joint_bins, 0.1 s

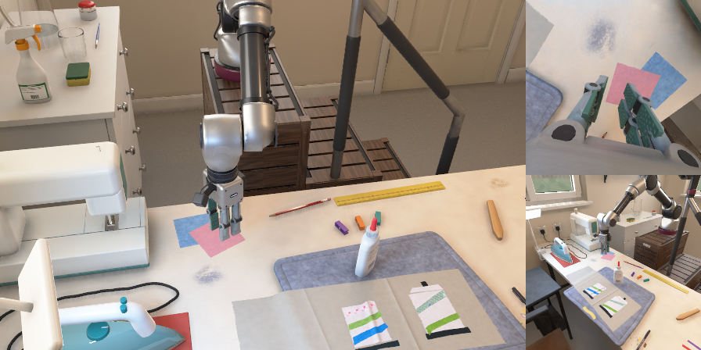R joints -83 51 81 0 48 58, 409 573 77, 0 1 -100, 43 -90 -1, 30. Camera 502 1416 911, -16 -76 -63, -98 19 2

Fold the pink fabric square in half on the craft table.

128 129 128 128 127 128 69
